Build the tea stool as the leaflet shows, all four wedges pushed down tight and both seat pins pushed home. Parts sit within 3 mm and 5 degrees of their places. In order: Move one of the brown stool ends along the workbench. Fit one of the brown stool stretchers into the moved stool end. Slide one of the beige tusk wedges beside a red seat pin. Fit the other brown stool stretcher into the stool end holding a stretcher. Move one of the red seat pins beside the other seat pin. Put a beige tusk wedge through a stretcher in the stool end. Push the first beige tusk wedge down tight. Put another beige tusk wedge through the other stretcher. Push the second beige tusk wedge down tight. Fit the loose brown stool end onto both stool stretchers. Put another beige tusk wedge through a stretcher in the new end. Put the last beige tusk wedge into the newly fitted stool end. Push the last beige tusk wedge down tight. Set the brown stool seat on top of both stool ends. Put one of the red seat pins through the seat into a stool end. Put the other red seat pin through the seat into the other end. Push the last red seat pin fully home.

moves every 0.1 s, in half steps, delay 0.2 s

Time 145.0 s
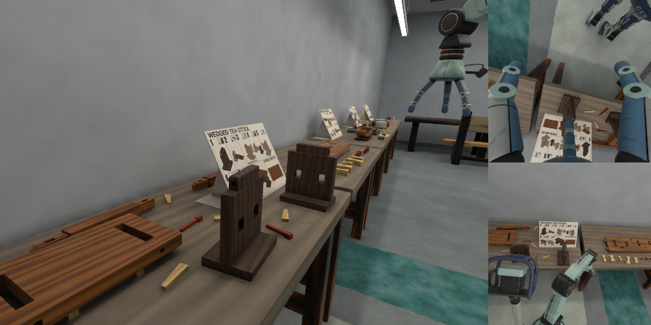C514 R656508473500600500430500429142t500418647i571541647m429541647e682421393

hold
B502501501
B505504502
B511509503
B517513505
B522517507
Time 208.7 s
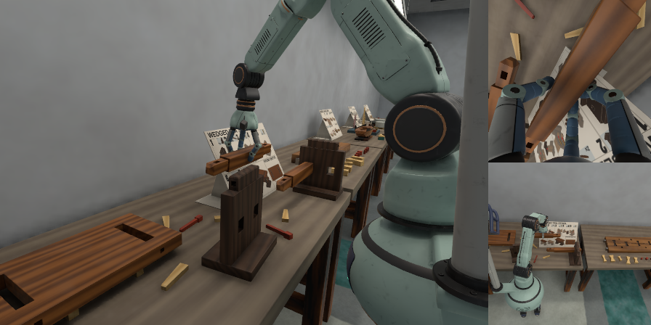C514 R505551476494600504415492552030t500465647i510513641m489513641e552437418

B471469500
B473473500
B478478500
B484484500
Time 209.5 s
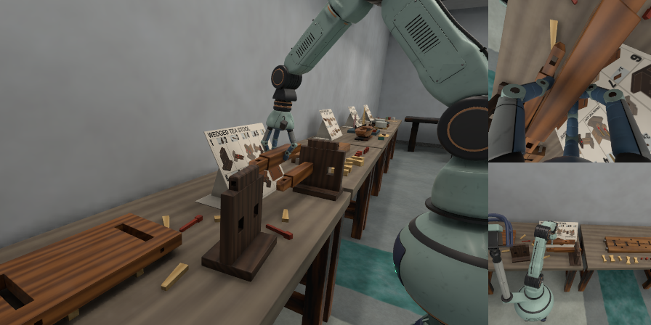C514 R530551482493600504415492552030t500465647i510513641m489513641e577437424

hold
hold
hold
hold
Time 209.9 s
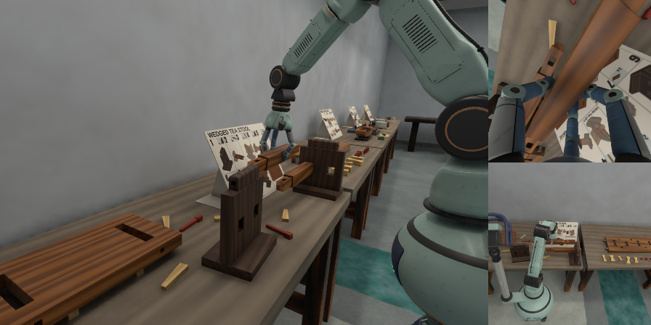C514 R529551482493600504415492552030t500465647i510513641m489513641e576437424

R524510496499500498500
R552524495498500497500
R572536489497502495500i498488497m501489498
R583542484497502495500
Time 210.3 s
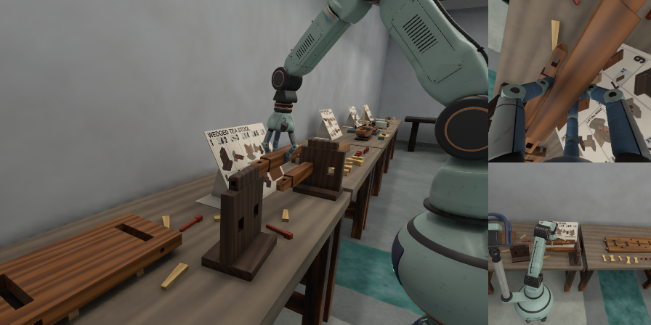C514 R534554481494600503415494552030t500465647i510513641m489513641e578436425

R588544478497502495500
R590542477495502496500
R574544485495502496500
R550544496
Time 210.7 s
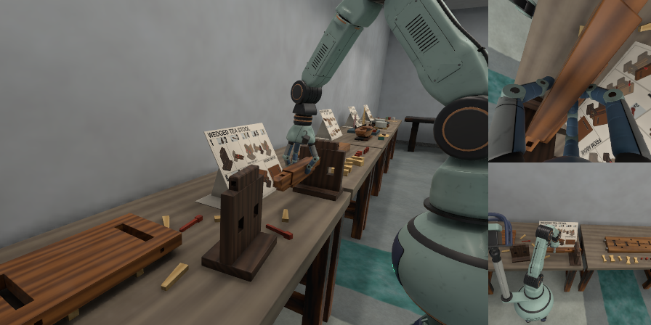C514 R554564477497600500415497553030t500465647i510513642m489513642e582435427

R528540503500500496500i499488497
R512530504
R504514502
hold
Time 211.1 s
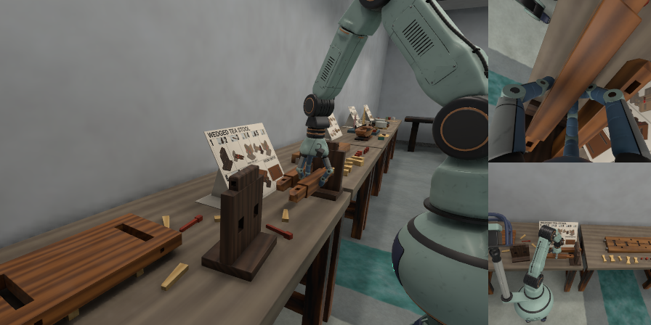C514 R561573477499600499416500554030t500465647i510513642m489513642e582439432

R500498500
Rt500520493i500488497m500490497
R501498502
R505496504497498499500
R509496511496498498500
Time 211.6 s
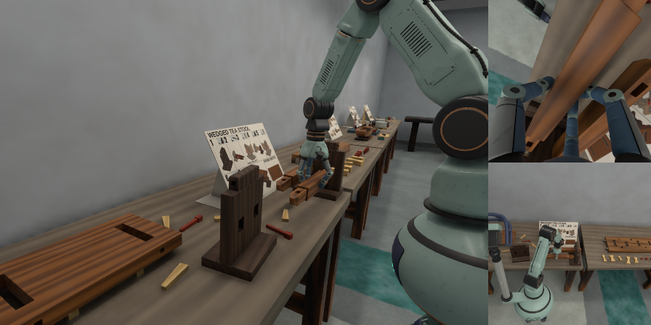C514 R561573477499600499416500554030t500465647i510513642m489513642e582439432

R511496517t500521493i499487497m501489498
R511496521
R514498522i498487496m502489497
R515498524
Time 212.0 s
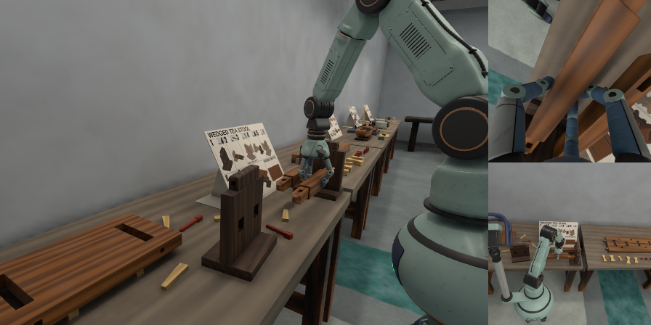C514 R564573481500600498415501553030t500465647i510513642m489513642e583440434

R517498530
R521498536i499487497m501490498
R524496541
R526496540
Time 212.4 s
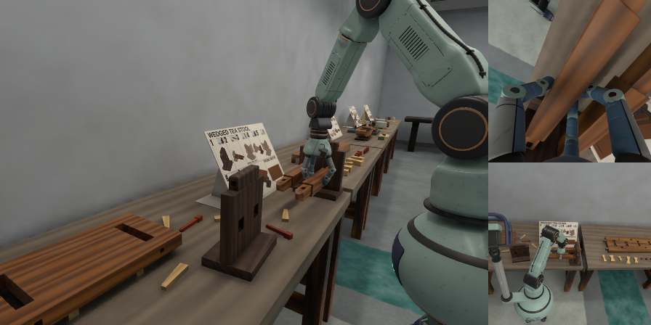C514 R568573487500600498415501553030t500465647i510513642m489513641e584442438

R521496532
R515496524
R511496517t500520493i500488497m500490498
R510498515
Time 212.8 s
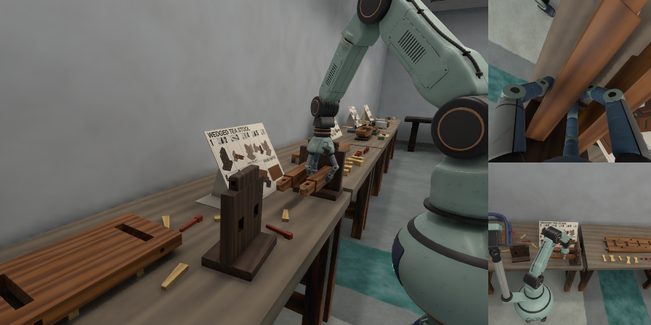C514 R572573494500600498415501553030t500465647i510513642m489513642e587444441

R507498510
hold
R499496503502498499500
hold
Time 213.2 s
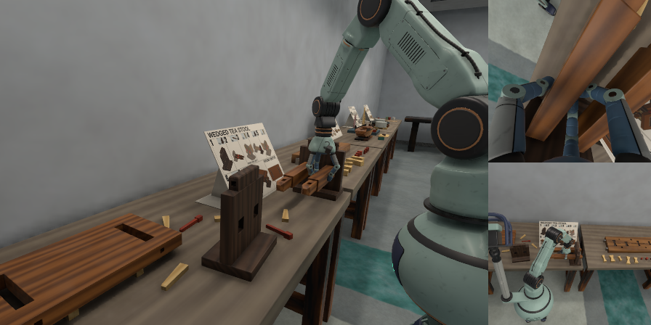C514 R574573496500600497415502553030t500465647i511513642m489513642e587444442

hold
R501498502500500500500t500516495i497495497m500493498
Rt500505499i500497500m500497500
Rt500499500i501500500m499500500
R499498503t500497500i503501501m497501501
Rt500495499i504502500m495502500
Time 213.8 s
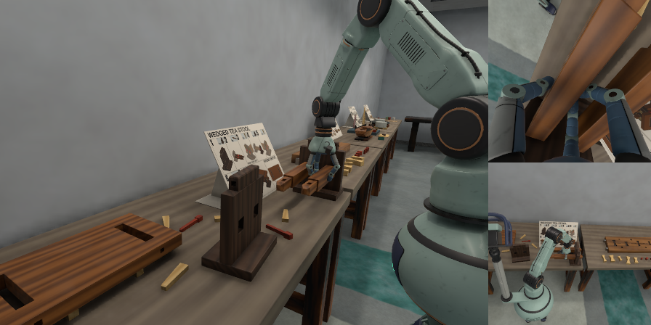C514 R574573496501600498415502553031t500464647i511514642m489513642e587444442

Rt500487499i523509503m477509503
Ri523508503m477508503
Rt500496500i519506503m481506503
Rt500504500i510502502m490502502
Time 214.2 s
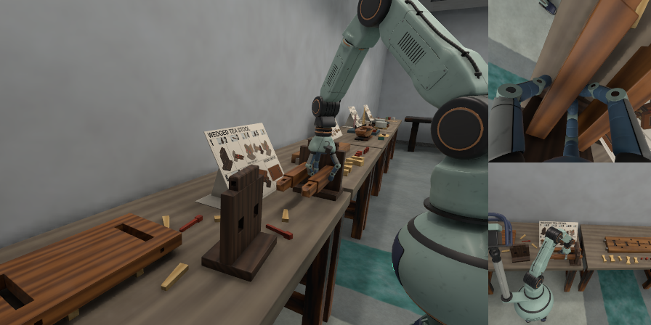C514 R574573497501600498415502553052t500455647i522518644m477518644e587444442

hold
hold
Ri501500500
hold
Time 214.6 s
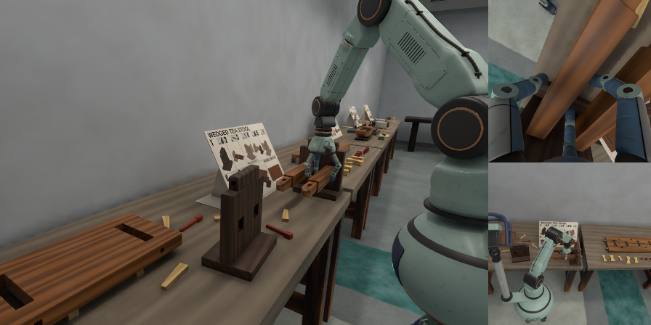C514 R574573496501600498415502553071t500456647i537522647m463522647e587444442

hold
R499474498
R495446496
R480432484500498500500
R462434470500496500500
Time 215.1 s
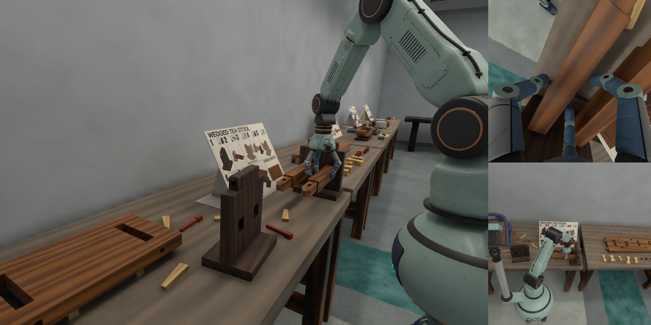C514 R573567496501600498415502553071t500456647i537522647m463522647e588441439

R444452450500494500500
R432470432499492498500t500505500i496497500m504497500
R428480425500490500500
R428482422500490500500t500505500i496497500m504497500
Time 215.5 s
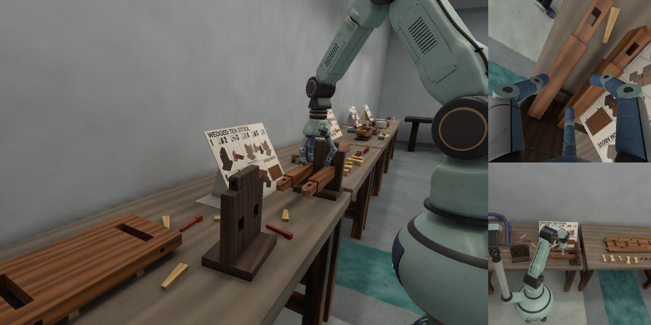C514 R562556485501600498413502549070t500457647i537521647m463521647e586434427

R437480417498490501500t500503499i496498499m504498499
R445478412499490503500t500510498i488493497m512493497
R449478407499490503500t500505500i496498500m504498500
R452478405498490501500t500504501i497498501m503499501
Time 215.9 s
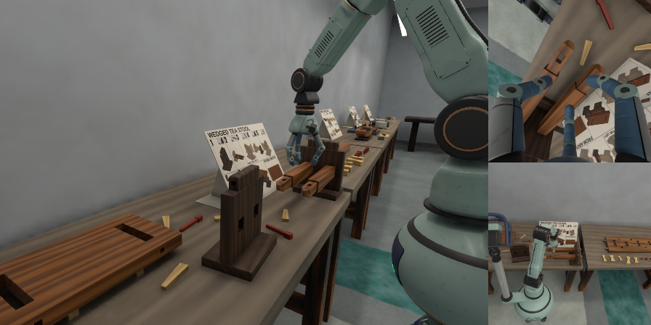C514 R547551467501600499409501542055t500463646i531517646m469517646e584429416

R456478400499490503500t500502500i497498500m503498500
R462484401499490503500t500511497i485492495m515492495
R473506410499492503500t500505500i496498500m504498500
R482532428498494501500
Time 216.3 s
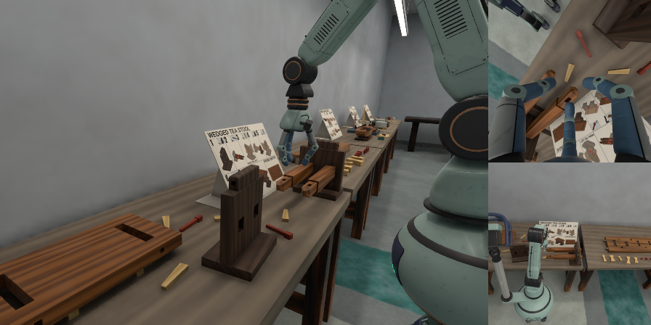C514 R537547445500600500406500535040t500470646i524513645m476513645e586425404

R491552460498496501500t500503500i497498500m503498500
R495564489t500512495i484491493m515491493
R497572499t500499501i502501501m498501501
R497576499
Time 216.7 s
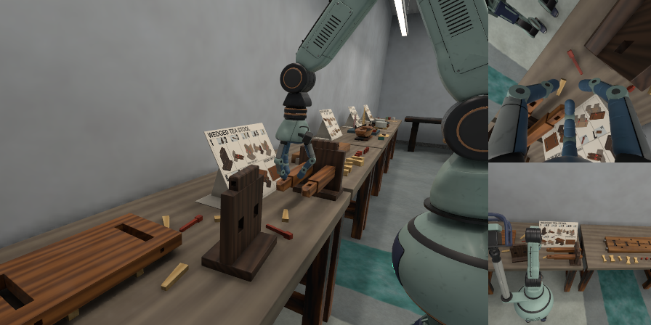C514 R535557436500600500405499532025t500477645i517510644m483510644e581427405

R493574500
R488570503
R488564503
R490556499
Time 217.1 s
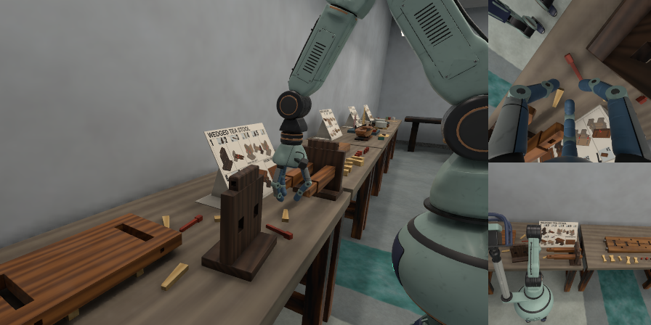C514 R533574436500600500405500532037t500473647i523513646m477513646e569435412

R491546497
R492534498
R496518500
hold
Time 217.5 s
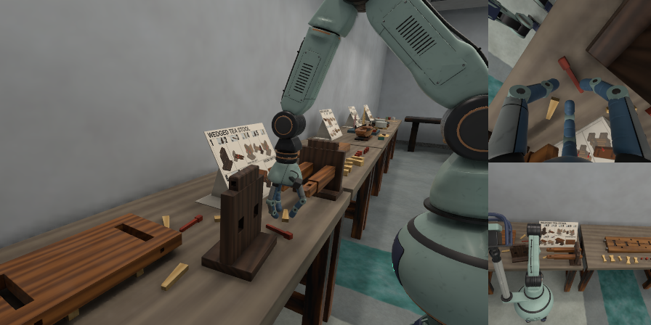C514 R531584436499600500405499532038t500473647i523513647m477513647e561442416

hold
R502518499
R503538498
R503542498
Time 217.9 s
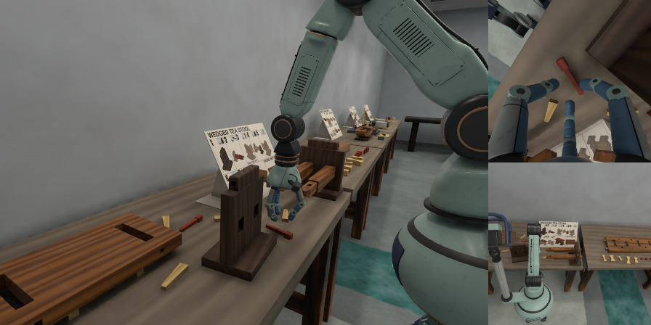C514 R531586436499600500405499532038t500473647i523513647m477513647e560444417

R502536499
R502528499
R500522500
R500512500
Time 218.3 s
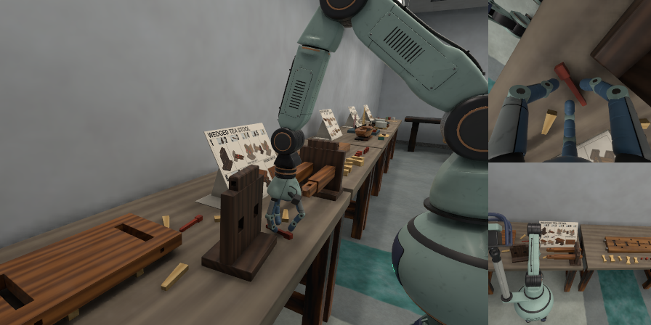C514 R531594435499600500405499532038t500473647i523513647m477513647e555449420

hold
hold
Rt500513500i490494500m510494500
hold
Rt500507500i494497500m505497500
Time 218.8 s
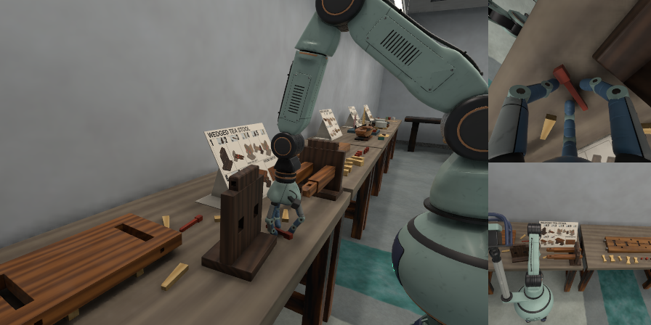C514 R531596435499600500405499532038t500473647i523513647m477513647e554451421

Rt500505497i493496497m507496497
Rt500502500i497498500m503498500
Rt500505498i496498498m504498498
Rt500506498i492496496m507497497
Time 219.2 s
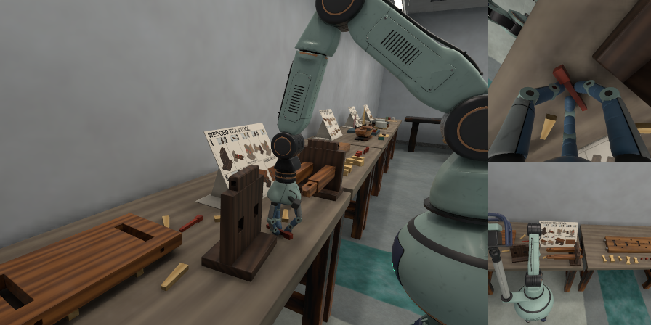C514 R531596435499600500405499532016t500484646i514508646m486508646e554451421

Rt500508496i489494494m510495495
Ri489493494m508497496
hold
R500494500i489492494m504503499
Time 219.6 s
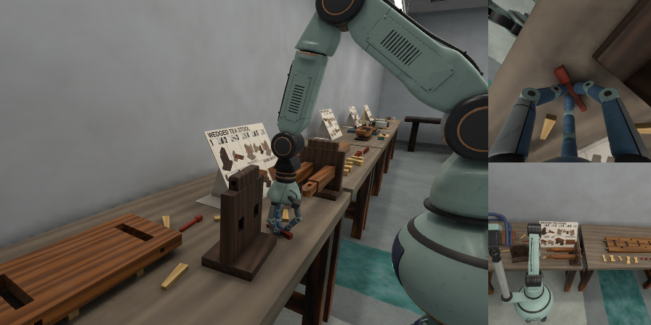C514 R531596435499600500405499532008t500489645i513508646m490503644e554451421

R500482500i490492494
R500466500t500503499m505504499
R500454500
R500454500
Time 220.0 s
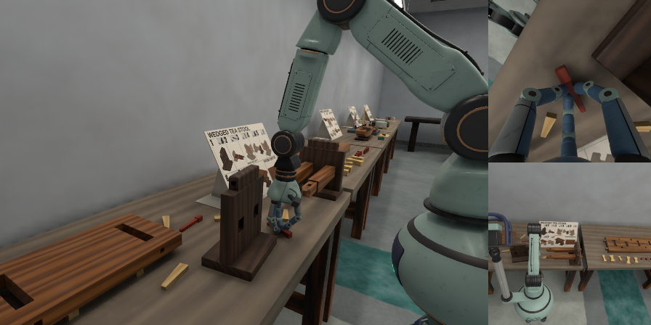C514 R531593435499600500405499532007t500490644i513508646m491503643e556447419

R503464501i491491494m505505499
R501478502
R500490500m504506500
Ri490495496m503499499
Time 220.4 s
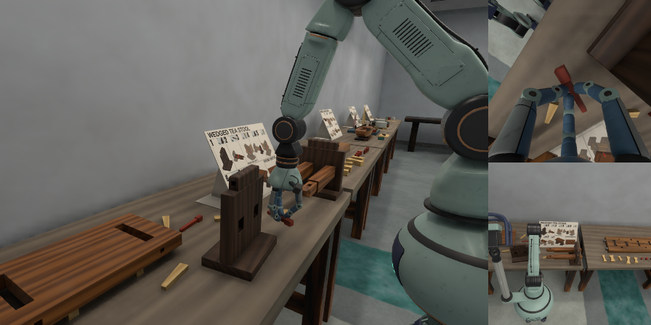C514 R532585435499600500405499532007t500490644i513508646m491503643e561442417

hold
Ri490495496
R504488502t500502499i492494496m503501499
R511462502t500501499i494495496m503502499
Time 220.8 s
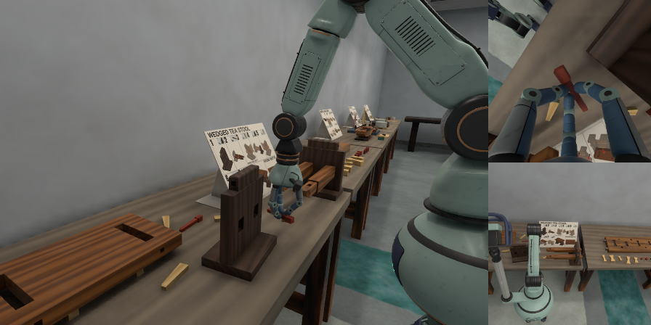C514 R532584435499600500405499532007t500490644i514509646m491503644e562442416

R517442501t500501500m502502500
R514434500t500501500i495495497m501503500
R508428502t500502499i494495496m502502499
R501426502
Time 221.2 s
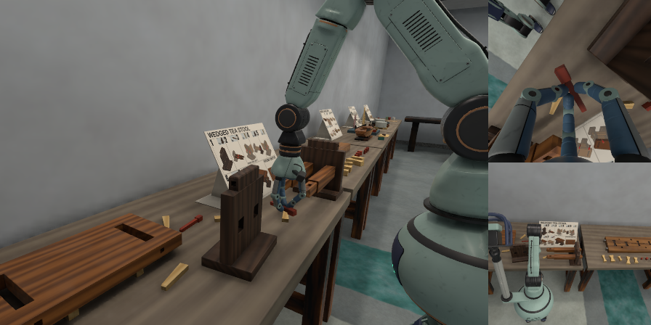C514 R534574436499600500405499532008t500489645i514508646m491503644e571434412

R498426501i494495497m502502500
R500426500i493495496m503502499
R496426500499506498500t500504498i490493495m505500498
R482430502499514498500m506500498
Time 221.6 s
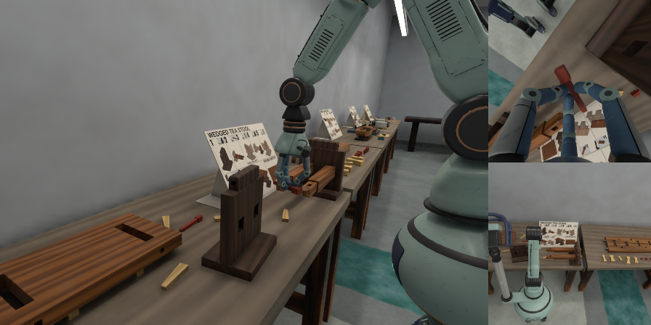C514 R535558436499600500405499532008t500490644i514508646m491503643e582426404

R462444503499526498500
R445464507500540500500t500504498
R434478509500548500500
R433484507500550500500m504501498
